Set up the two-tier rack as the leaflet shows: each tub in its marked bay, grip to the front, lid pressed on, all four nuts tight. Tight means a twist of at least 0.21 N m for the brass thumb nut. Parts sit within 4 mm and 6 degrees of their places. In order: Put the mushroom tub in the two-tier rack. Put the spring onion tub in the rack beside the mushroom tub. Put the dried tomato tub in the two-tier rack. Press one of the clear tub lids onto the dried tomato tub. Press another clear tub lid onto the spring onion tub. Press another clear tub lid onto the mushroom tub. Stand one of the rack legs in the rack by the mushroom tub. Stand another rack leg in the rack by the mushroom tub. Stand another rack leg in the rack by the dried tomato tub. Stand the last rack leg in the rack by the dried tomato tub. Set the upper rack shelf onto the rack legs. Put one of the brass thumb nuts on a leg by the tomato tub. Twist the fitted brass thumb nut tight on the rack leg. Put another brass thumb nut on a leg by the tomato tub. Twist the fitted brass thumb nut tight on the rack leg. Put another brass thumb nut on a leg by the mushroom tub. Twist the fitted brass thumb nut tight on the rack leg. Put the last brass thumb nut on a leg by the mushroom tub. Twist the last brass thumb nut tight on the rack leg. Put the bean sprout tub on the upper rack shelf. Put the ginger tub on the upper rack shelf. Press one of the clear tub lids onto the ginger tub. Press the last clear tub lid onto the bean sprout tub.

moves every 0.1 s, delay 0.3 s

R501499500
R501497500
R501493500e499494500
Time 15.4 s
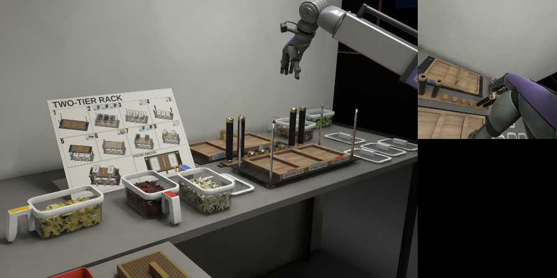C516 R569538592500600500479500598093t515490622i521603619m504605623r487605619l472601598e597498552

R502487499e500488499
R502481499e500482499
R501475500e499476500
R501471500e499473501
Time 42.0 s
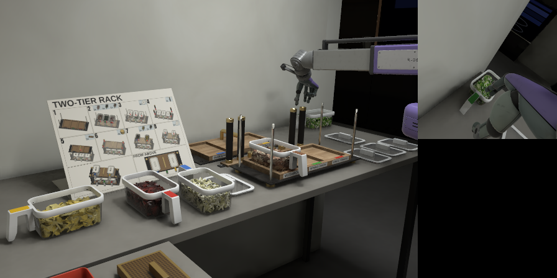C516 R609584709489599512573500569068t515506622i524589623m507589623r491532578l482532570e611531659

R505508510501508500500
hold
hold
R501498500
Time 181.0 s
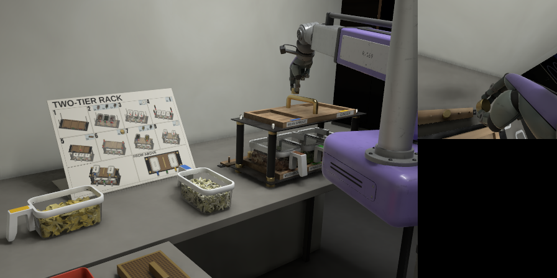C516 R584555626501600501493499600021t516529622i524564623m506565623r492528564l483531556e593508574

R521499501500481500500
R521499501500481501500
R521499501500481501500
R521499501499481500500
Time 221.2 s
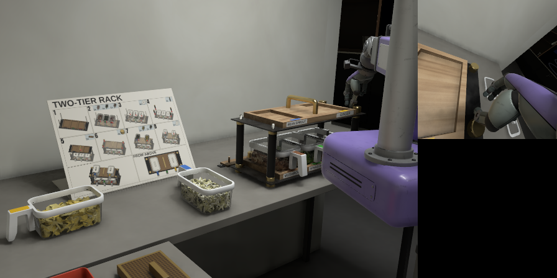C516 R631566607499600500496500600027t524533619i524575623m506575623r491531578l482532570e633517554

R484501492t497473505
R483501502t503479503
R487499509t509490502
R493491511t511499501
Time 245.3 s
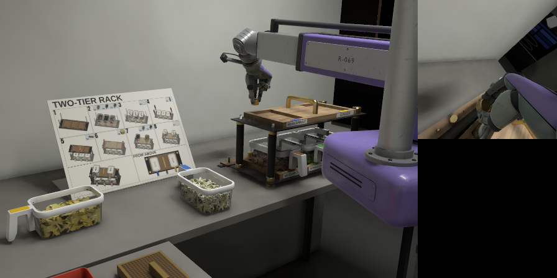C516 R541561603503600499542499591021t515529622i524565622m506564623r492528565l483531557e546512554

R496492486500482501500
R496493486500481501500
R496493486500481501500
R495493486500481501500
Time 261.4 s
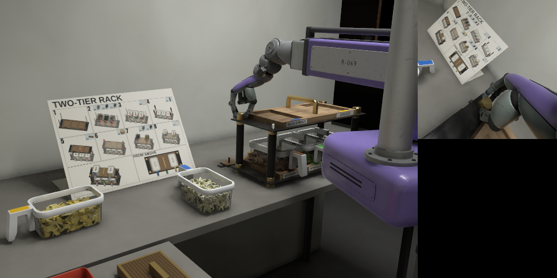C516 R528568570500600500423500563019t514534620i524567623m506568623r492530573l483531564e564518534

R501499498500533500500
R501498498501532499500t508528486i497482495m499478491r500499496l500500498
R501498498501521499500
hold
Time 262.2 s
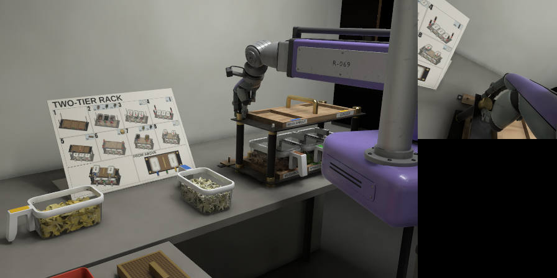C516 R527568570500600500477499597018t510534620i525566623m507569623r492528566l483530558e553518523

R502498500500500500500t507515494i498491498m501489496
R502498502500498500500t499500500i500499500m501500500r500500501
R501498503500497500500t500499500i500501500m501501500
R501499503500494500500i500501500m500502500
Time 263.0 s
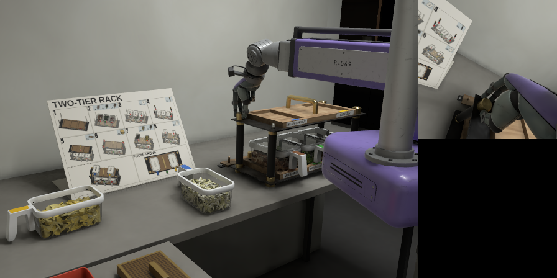C516 R527568570500600500463500593023t511530621i525567623m504569623r492528566l483531557e555518526

R501498501500456501500t504498501i499496500m502495500
R501498501500468502500t503498501i499496500m502495500
R502499500499483501500i499496500m501494500
R503499499499495501500i500496500m500494500
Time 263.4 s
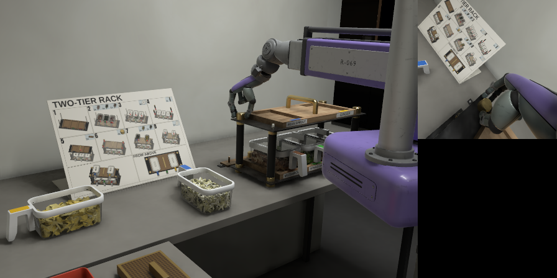C516 R527568571501600500412501548026t514527621i524568623m506569623r492530575l482531567e564518539

R503499498500501500500i499500500m500497500
R504499498500502500500t501513497i499494499m499493497r500500498l501500499
R505499498500503500500t503525490i498487496m499486493r500499496l501499497
R505500498500505500500t504533484i497481494m499480490l502499496
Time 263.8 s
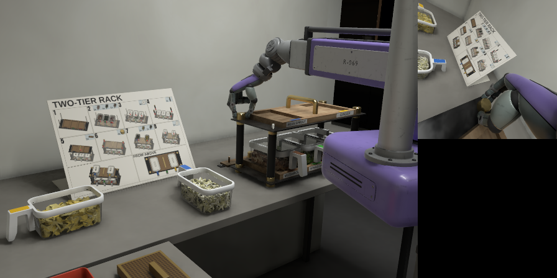C516 R527568571500600500406500535025t515526622i524566623m506566624r491531578l482532570e566518542

R504499498500515500500t504529486i497480494r500499496l502499496
R503499498500526500500t505528487i496478494m499477490r500499496l502500496
R502499497500533500500t506528487r500499496l501500496
R502499498500534500500t509528487i496479494m500476489r500499496l501499496
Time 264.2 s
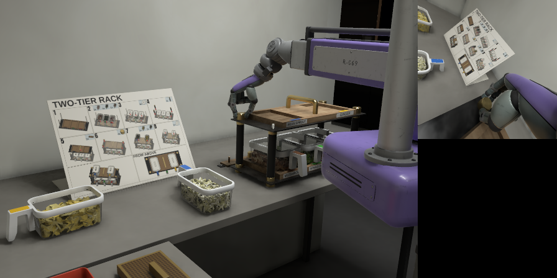C516 R528568571500600500410500544019t513533620i524566623m506567624r491530575l483531566e566518539

R502499498500534500500i496478493r500499496l501499496
R502499498501534499500t511528486r500499496l501500496
R501499497501535499500
R501498497501533499500t514528486i496480494m497476489r500499496
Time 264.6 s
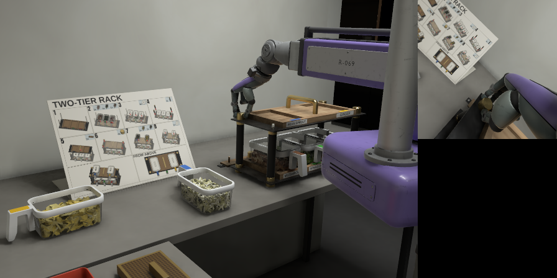C516 R527568570499600499439500579017t509534620i525565623m507567624r492529571l484530561e561518529

R502498497500521500500t516528486r500500496l500501498
R503498497500509500500
Rt518529486m497475488r500500497
Rt519529486m497474488r500500497
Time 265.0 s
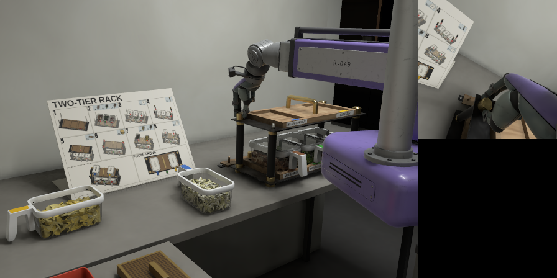C516 R527568570499600500476499597016t507534620i526563623m508568624r492528567l484531558e553518524

hold
R502498498t511515494i496490497m497486495r500500499
R503499501500500499500t498500500i500499500m507500500r500500501
R503499502500499500500t498500500i501500500m507504501
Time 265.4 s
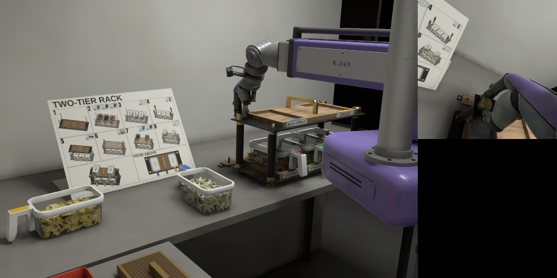C516 R527568570499600501477499597015t509534620i526563623m501565623r492528565l484531556e553518523

R501499503500498500500t498500499i500500499
R500499502499486500500t499500499i499500500m502502500
R500499501499468500500t500500499m502502500
R501499501500454500500t500497499i500505500m502505499l500500501
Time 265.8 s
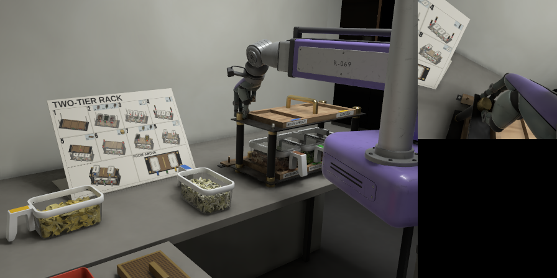C516 R527568571500600501474499597021t507531621i527565623m508569624r492528566l484531556e553518524

R501499501500447501500t504494500i499505500m500504499r500500503l499500502
R501499501500451501500t508498502i497495499m497491499r499503512l499501514
R501498501500460501500t507497502i497494499m497493499l499501514
R502498500499475501500i498494500m498493500
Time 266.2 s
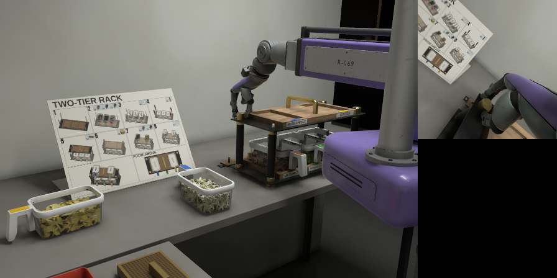C516 R527568571501600500426501567028t508528620i526569623m510573623r492528567l483531557e562518533

R503499500i500501500r500501502
R504499499499499501500t502513497i499495499m499493498r500500498l500501500
R504499498500502500500t503526490i498487496m499486494r500499496l501499497
R504499498500503500500t504534485i497481494m499481491l501499496
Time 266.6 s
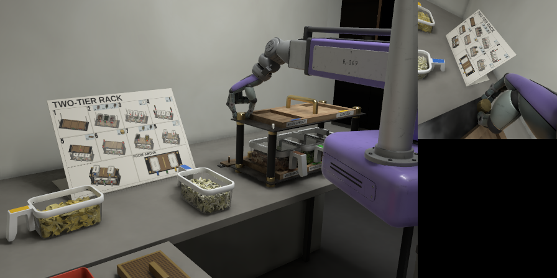C516 R527568571500600500406500534025t515525622i524565623m507566623r491531579l482532570e565518543

R505499498500503500500t503530486m499480491r500499496l502499496
R504499498500509500500i497479494m499479491r500499496l502500496
R504499497500521500500m499479490r500499496l501500496
R503499497500530500500m499478490r500499496l501499496
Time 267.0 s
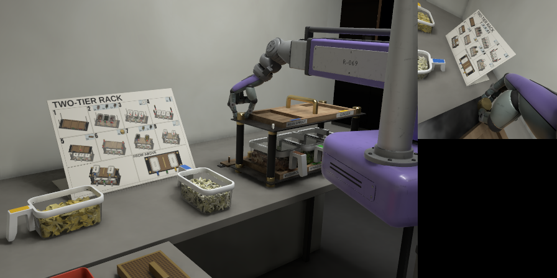C516 R528568571500600500407500537019t515532620i524566623m506566623r491530575l483531566e566518541

R503499497500533500500t507528486m499477489r500499496l500499496
R502499497501534499500t509527487r500499496l500500496
R502498498501534499500t512527487r500499496
R502498498501534499500m501476489r500499496
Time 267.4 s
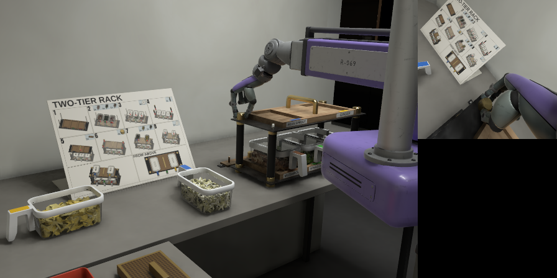C516 R527568570499600499422500563017t510533620i525564623m504567624r491529572l484531562e565518535

R502498498500535500500t516526487m500475488r500500496l500500498
R502498498501528500500
Rt520526487i494481493r500500497
R501498496500505499500t520527487i494480493r500500497
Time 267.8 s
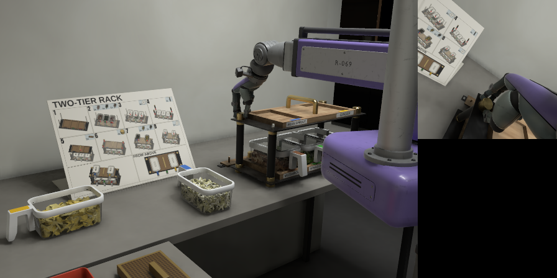C516 R527568570499600500460500591015t505535619i527562623m507568624r492528568l483531558e558518526

Rt521527486i494479493m493474487
Rt522527486
Rt515522491i496484495m496479491
R502498498500500500500t506508498i498494499m505495498r500500499
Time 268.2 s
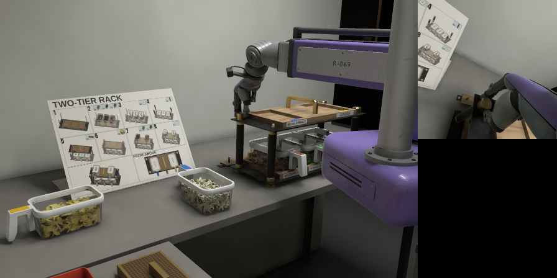C516 R527568570499600501477499597016t505534619i526564623m510567624r492528565l483531556e553519524

R502498500500499500500t494501499i500499500m508503501r500500501
R500498501500498500500t494500499i499500500
R499499503500494500500t495500499m503501500
R500499502499477500500i500501500r500500499
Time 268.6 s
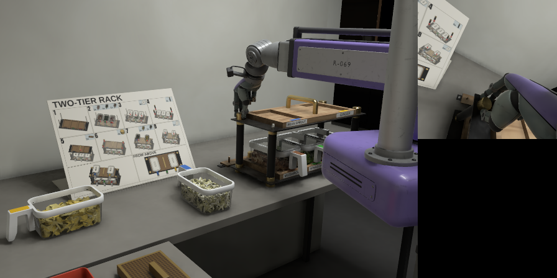C516 R527568570500600501476499597019t510533621i527566623m508568624r492528565l483531556e553518524

R501499501499460500500t499500499i500503500m501503499r500500499
R502499501500450500500t502495500i500507500m499505499r500500503l500500503
R502499501500447501500t510498502i498498500m495494499r499503512l499502514
R501499501500455501500t509498502i498493499l499502514
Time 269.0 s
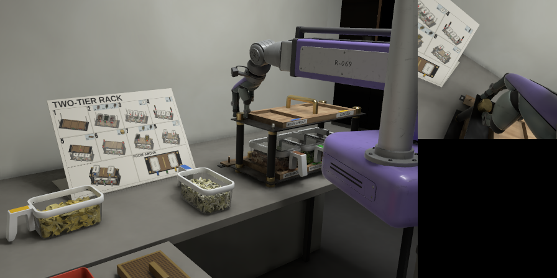C516 R527568571501600499448501585023t505530620i526566623m512570624r492528566l483531556e558518528

R501498500500467502500t507499501i498492499m496493499
R502498499499483501500i499494499m499495500
R503499499499496501500t501509498i499497500m500497499l500500501
R504499498t502522493i498489498m499489496r501499496l501499498
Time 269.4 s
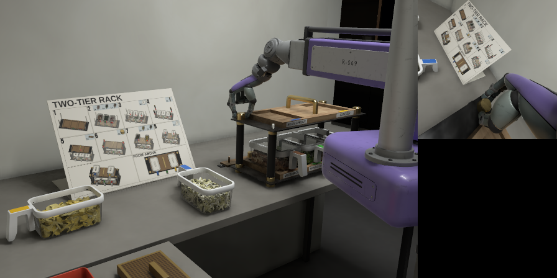C516 R527568571500600501408500538024t514526622i525564623m507566623r491531578l482532569e565518541

R505499498500502500500t504533486i497482495m499483492l501499496
R505499498500503500500t504532485i496479493m499480490l502499496
R505499498500505500500t504530486i496478493r500499496l502500496
R504499497500515500500r500499496l501500496
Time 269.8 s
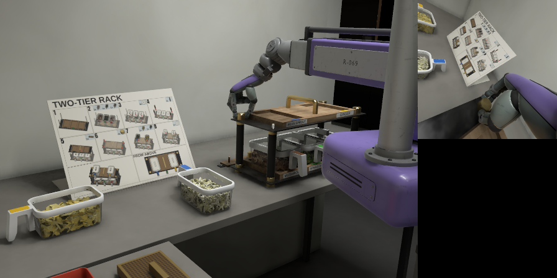C516 R527568571500600500406499535020t515530621i524565623m506566623r491531577l482532568e566518542

R503499497500526499500t503528487r500499496l501499496
R503499497500532499500r500499496l500499496
R502499497500534500500t507527487m498477489r500499496l500499496
R502499497500535500500
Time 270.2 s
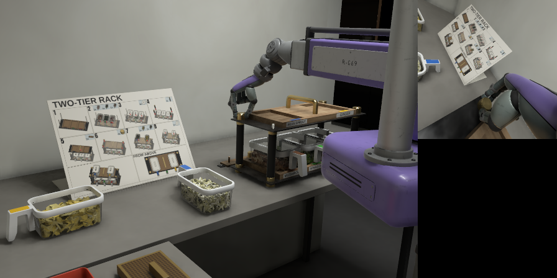C516 R528568570500600500415500553018t512533621i525565623m507567623r492530572l484531562e565518536

R503498498501535499500t513527487r500499496
R503498498501534499500t517526487i496482494m499475488r500499496l500501498
R503498498501532499500
R504498498501522500500t521527487m497473487r500500497
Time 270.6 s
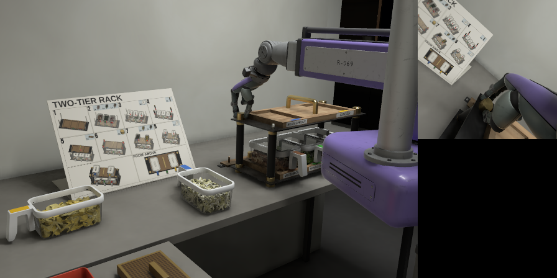C516 R527568570499600500449500586016t504534619i525561623m506569624r492529568l483530559e559518527

Rt522527487m492472486
R505498499500503499500
Rt516527486m497471486r500501498
Rt512526487
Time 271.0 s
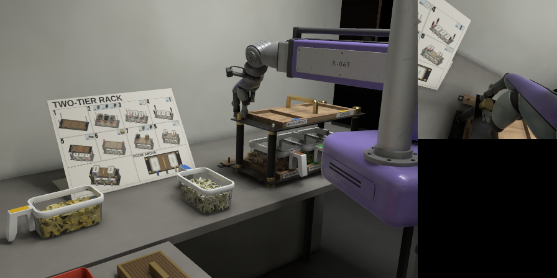C516 R526568570499600501476499597016t510534620i526560622m508570624r492528565l483531557e553519523

R506498500500500500500t499510496i497493498m499485495r500500499
R506497502500497500500t489490504i501502500m499501500r500500501
R506497503500495499500t488486506m499503501
R506497503t489487504i501503500m500503500
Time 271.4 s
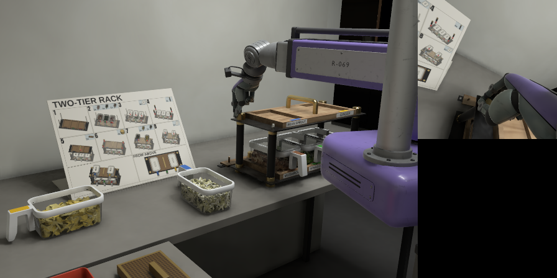C516 R526569570499600500476499597000t528548614i525558622m507568623r492529564l483531556e553519524

R505495502500499500500t489490503i500502500m500503500
R505491501t488492502i500502500m500503500
R504483501t488494500i500503500m500504500
R502475502500502500500t489492500i500508501m500506500r500500503l500500502
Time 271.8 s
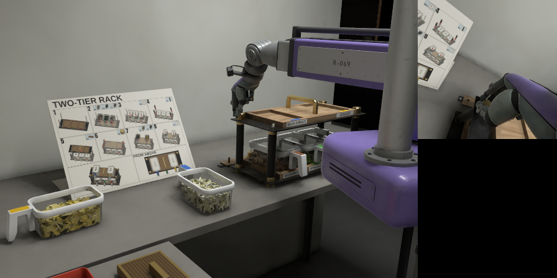C516 R526567571500600500471500596017t526534620i527561622m506571624r492529566l483531557e553518525

R502476507500506500500t495489501i498511501m500506500l499500509
R504486514500512500500t500492502m500503500r499502509l499500506
R506495520500517499500i498505500m500500499l499501509
R506499522501519499500i499502500m500498499r499502506l500501506
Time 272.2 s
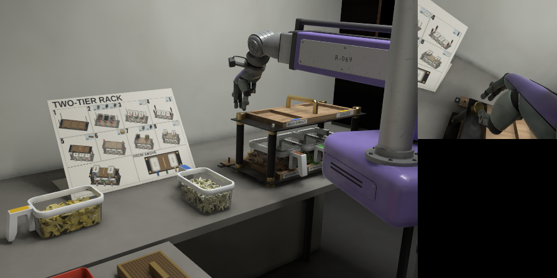C516 R527559572500600500475500597034t513524621i526569623m506577624r492529568l483531559e553511526

R507500522501519499500i499501500m500497499r500501504l500501506
R507501522501519500500m500498500r500501503
R507501522500519500500
R506501522500519499500l500501502
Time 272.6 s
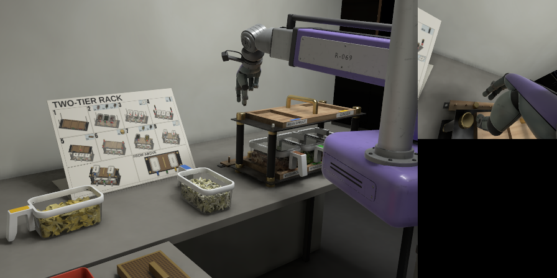C516 R530558581501600500500500600040t515520622i524574623m506576623r491531576l482532568e548510533

R506501522500519499500
R507501522501519499500
R507501521501518499500
R506502520500518499500
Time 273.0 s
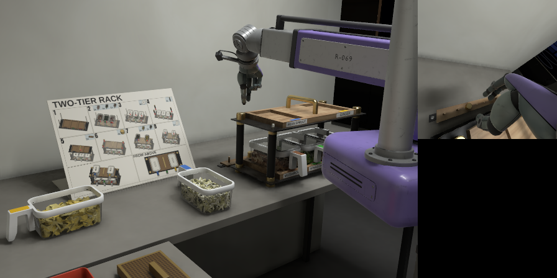C516 R532559590501600500527500596039t515520622i524574623m506575623r491532578l482532570e542511542

R506503520500519500500
R506503519500519500500
R506504518500518499500
R505505517500518499500
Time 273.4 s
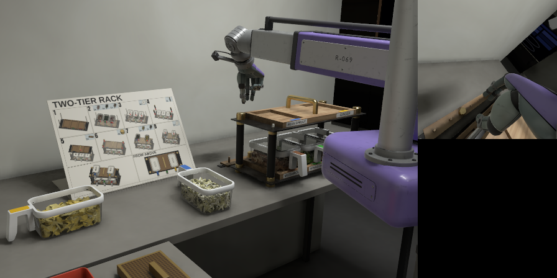C516 R534560599502600499552500585039t515520622i524574623m506575623r491532578l482532570e537512553

R505507515500519499500
R505508513500519499500
R504512509500518500500
R503518505500518500500
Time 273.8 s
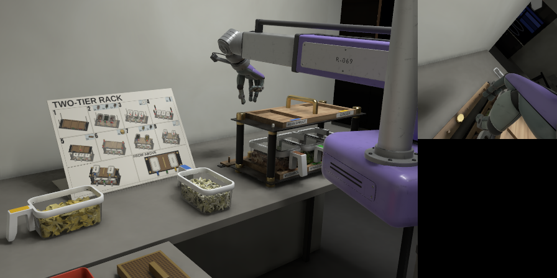C516 R536563607502600499573499568039t515520622i524574623m506575623r491532578l482532570e532514565

R503526501499518499500
R503534497499519498500
R504542494498518497500
R505548493497517496500
